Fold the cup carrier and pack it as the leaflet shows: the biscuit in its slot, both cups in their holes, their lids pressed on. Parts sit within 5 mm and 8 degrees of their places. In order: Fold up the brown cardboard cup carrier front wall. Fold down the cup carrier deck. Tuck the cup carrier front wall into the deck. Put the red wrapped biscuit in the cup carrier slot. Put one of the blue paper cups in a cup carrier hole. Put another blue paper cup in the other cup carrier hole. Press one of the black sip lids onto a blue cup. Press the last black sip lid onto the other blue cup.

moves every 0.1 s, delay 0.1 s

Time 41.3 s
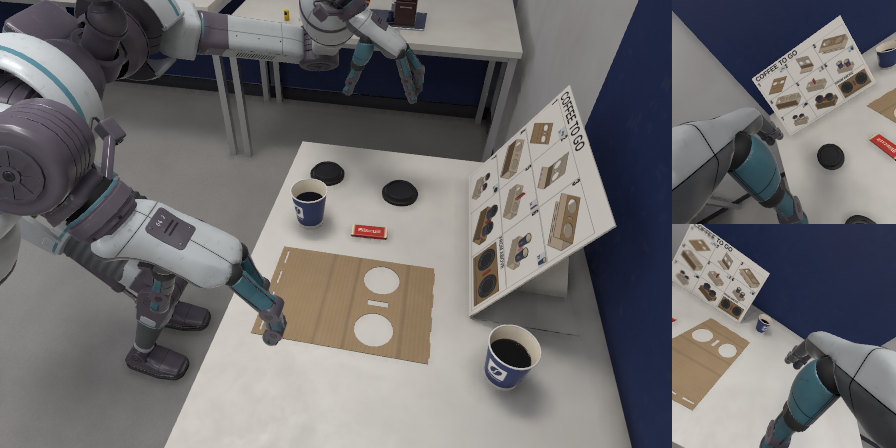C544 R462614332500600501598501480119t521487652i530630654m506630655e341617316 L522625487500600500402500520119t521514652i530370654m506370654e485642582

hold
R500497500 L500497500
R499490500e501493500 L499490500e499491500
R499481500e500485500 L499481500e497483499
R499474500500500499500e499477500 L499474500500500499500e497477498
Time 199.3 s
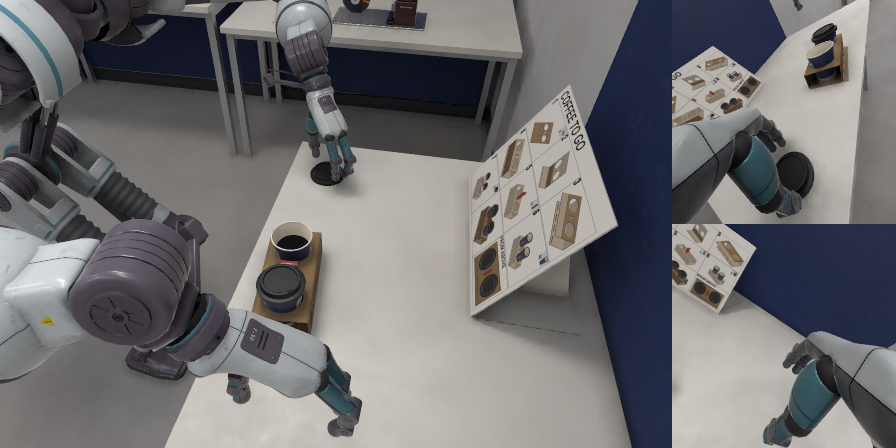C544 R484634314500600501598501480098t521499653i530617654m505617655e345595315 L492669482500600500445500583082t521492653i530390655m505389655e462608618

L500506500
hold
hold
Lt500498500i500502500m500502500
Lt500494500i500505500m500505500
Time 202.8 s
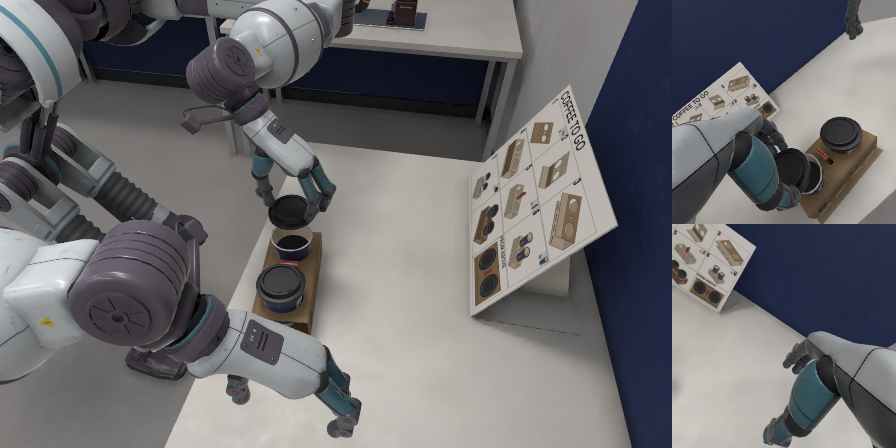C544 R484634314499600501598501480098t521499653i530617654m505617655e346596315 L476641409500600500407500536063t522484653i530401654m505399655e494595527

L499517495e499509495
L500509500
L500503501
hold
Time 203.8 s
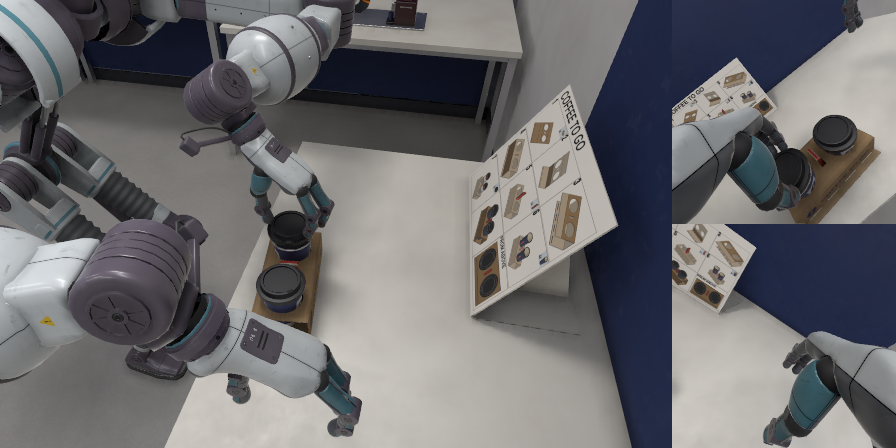C544 R484634314500600501598501480098t521499653i530617654m505617655e345595315 L476646406500600500406500534063t522484653i530402654m505399655e493598523

hold
hold
L501503500
L502506500
L502508500
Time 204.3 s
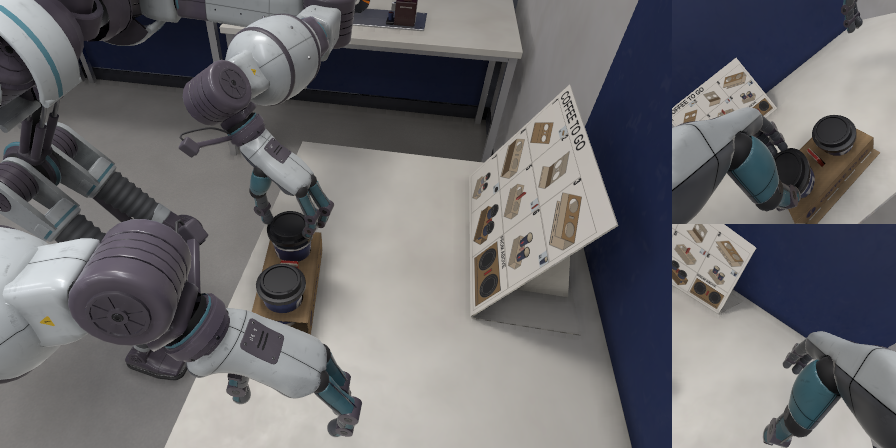C544 R484634314500600501598501480098t521499653i530617654m505617655e345595315 L476647406500600500406500534063t522484653i530402654m505399655e493598522

L501508500
L500508500
L499507500
L500506500t499488499i499507500m501506499
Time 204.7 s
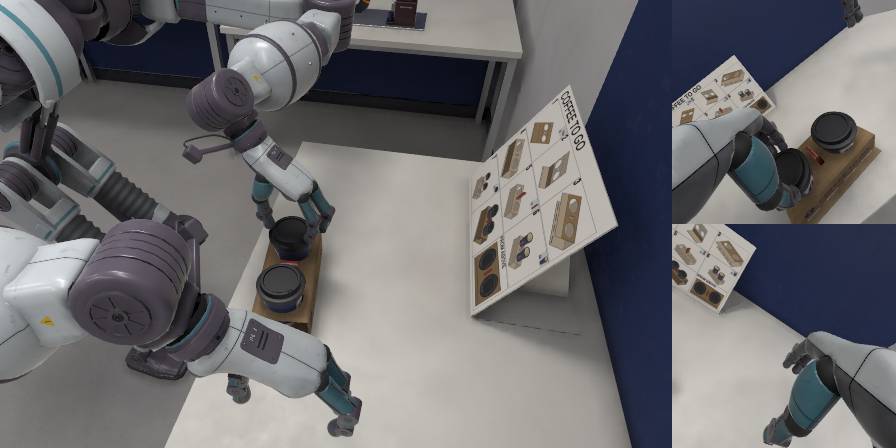C544 R484634314500600501598501480098t521499653i530617654m505617655e345596315 L476650406500600500406500534063t522484653i530402654m505399655e493601523

L500506501
L500507501
L500509500
L500509500
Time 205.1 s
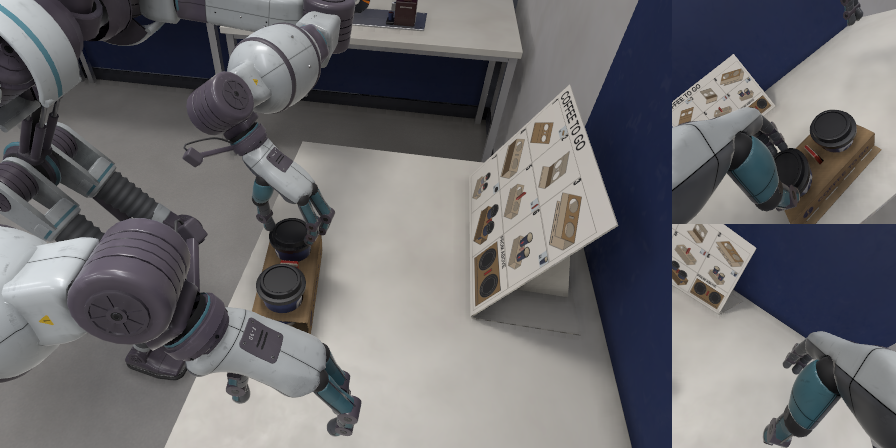C544 R484634314500600501598501480098t521499653i530617654m505617655e345595315 L476651406501600500406501534063t521484653i530401655m505399655e493602523

hold
hold
L500506500t501494500i500504500m501503500
L500503500t501500500i500501500m500501500
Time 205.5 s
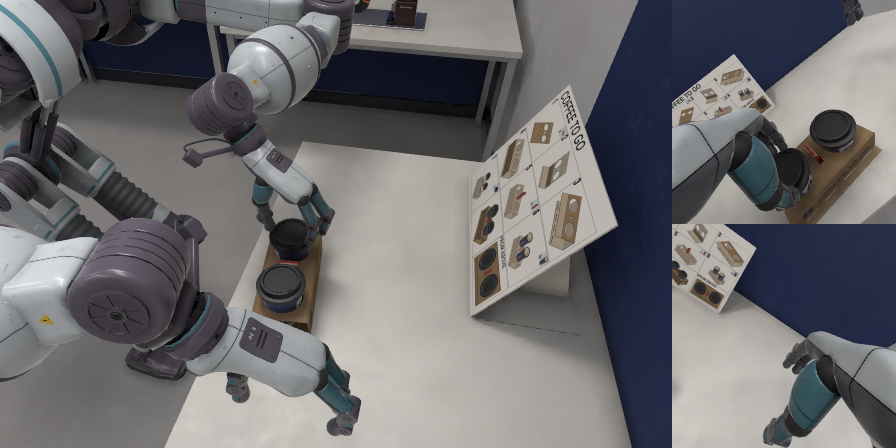C544 R484634314500600501598501480098t521499653i530617654m505617655e345595315 L476651406501600499406501534063t520484653i530401655m505399655e493602523

L500502500t500501500i500499500m500499500
L500501500t500501500e500497501
L500500500t500501500i500499500m500498500e500496501
L501498501t500501500i500499500m500498500e501497501
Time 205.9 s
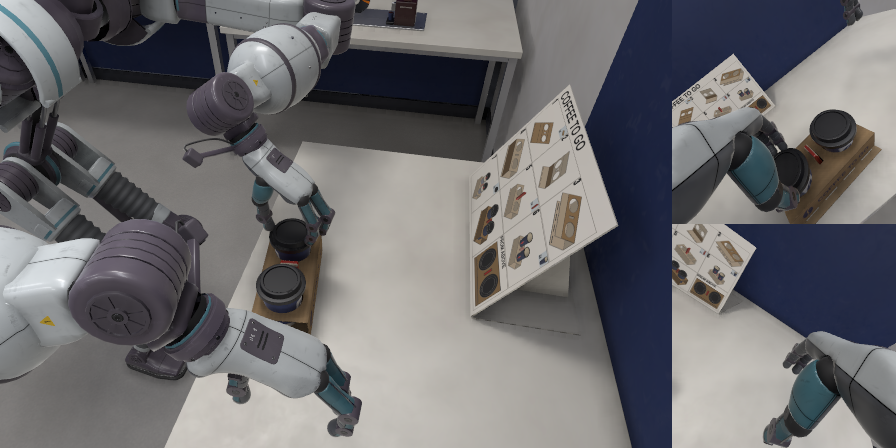C544 R484634314500600501598501480098t521499653i530617654m505617655e345595315 L476651406501600500406501534066t520485653i530400655m505398655e493601523

L500494501t500505500i500494500m500495500e501497500
L500487501t500508500i500489500m500492500e501494500
L500478501t501510500i500489500m500491500e501488500
L500474505500499500500i500494500m501494500e502486503
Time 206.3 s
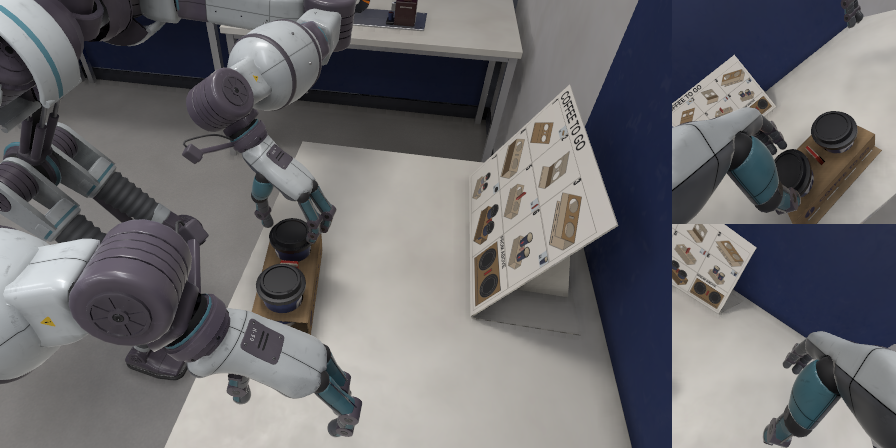C544 R484634314500600501598501480098t521499653i530617654m505617655e345595315 L476649406500600500406500534076t520490653i530394655m505393655e493599523

L501477516500498500500m501498500e502488513
L503485528500497500500e503492524
L505489541500496500500e503495536
L505491550500495500500e502497544
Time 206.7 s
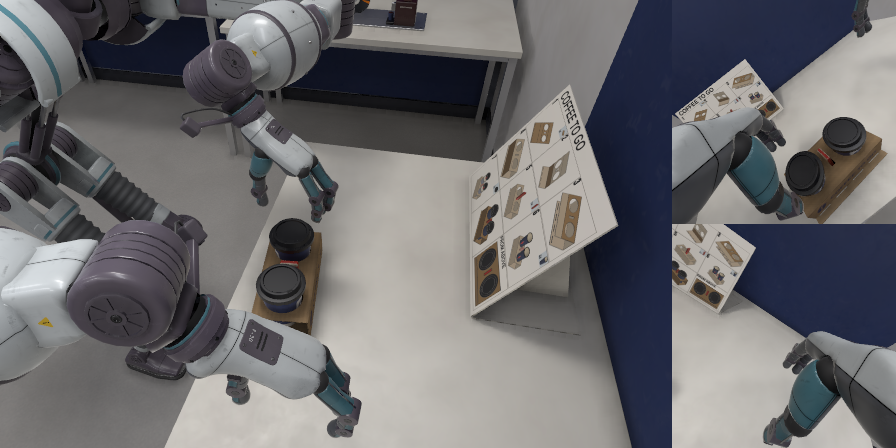C544 R484634314500600501598500480098t521499653i530617654m505617655e345595315 L477640412501600499405501532088t521496653i530388655m506387655e494595528

L504490554500495500500e501483549
L503491554501495501500e499474550
L503490548501495501500e497478545
L504490540501495501500e495488537
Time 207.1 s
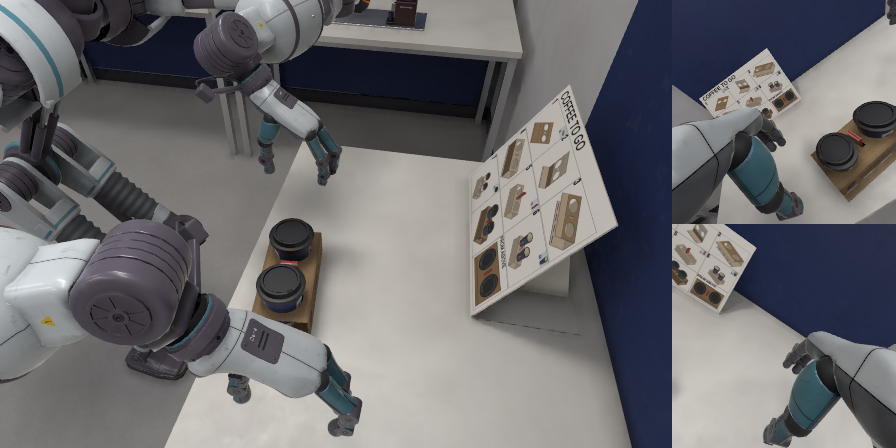C544 R484634314500600501598501480098t521499653i530617654m505617655e345596315 L478636434501600499403501525088t521497653i530388655m506387655e494589548

L503495529e496496527
L503497518501498500500
L501500508
hold
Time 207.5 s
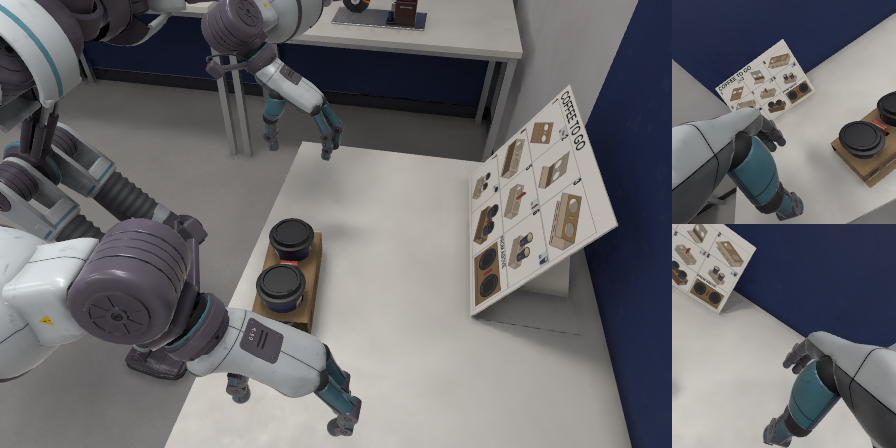C544 R484634314500600501598501480098t521499653i530617654m505617655e345596315 L480633447500600499402501520088t521497653i530388655m506387655e493587561

L500500500
hold
hold
hold
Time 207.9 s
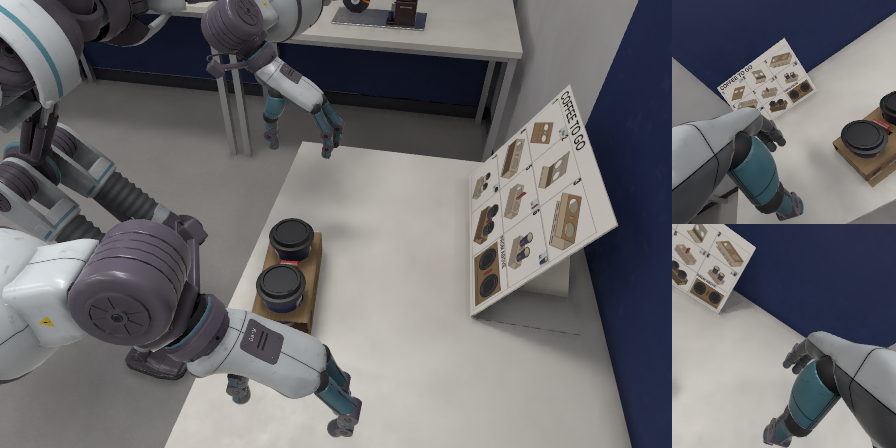C544 R484634314500600501598501480098t521499653i530617654m505617655e345596315 L480633447501600500402501520088t521497653i530388655m506387655e493586561

hold
hold
hold
hold
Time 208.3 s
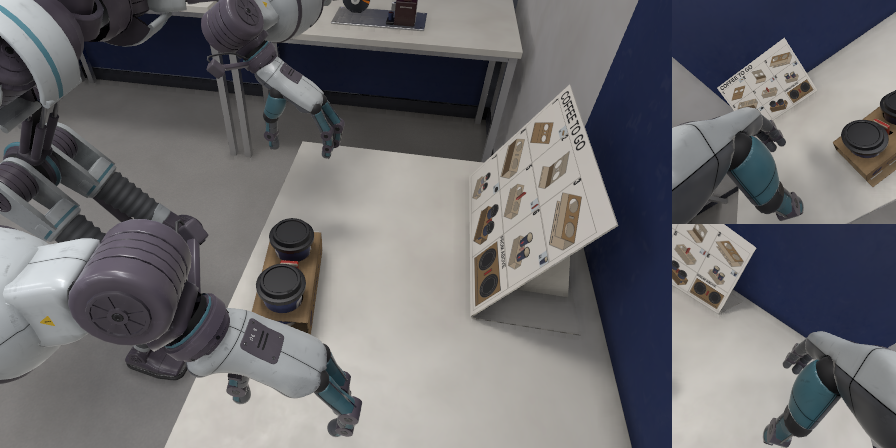C544 R484634314500600501598501480098t521499653i530617654m505617655e345596315 L480633447501600500402501520088t521497653i530388655m506387655e493586561

hold
hold
hold
hold
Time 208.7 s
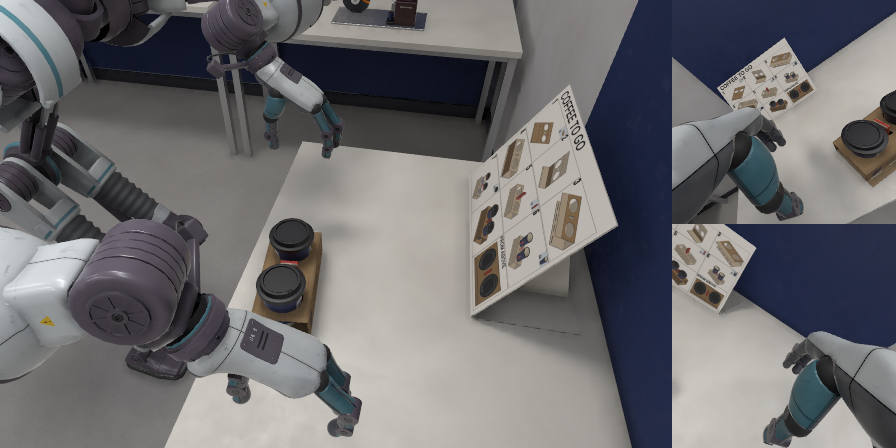C544 R484634314500600501598501480098t521499653i530617654m505617655e345596315 L480633447501600500402501520088t521497653i530388655m506387655e493586561

done
